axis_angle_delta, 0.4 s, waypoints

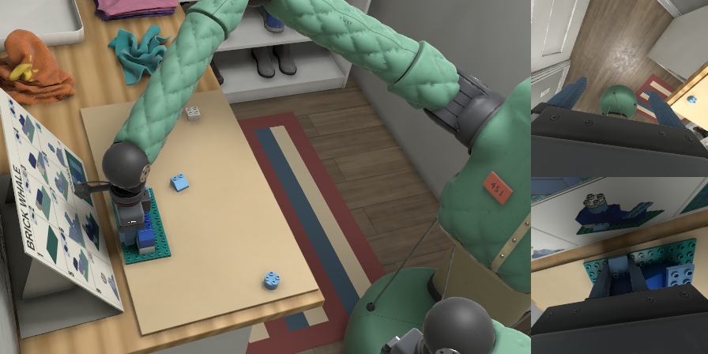R 810 -483 36, 0 0 -100, -37 -93 0, 30. L 718 151 241, 0 0 -100, 0 -100 0, 110. Camera 1238 229 1134, -52 -45 -73, -75 64 14

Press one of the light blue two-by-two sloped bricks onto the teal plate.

right position: 0.0 -0.1 -0.3; rotation: 0.56 0.82 0.11 0.1; gripper: 4.4
left position: 0.2 0.0 -0.1
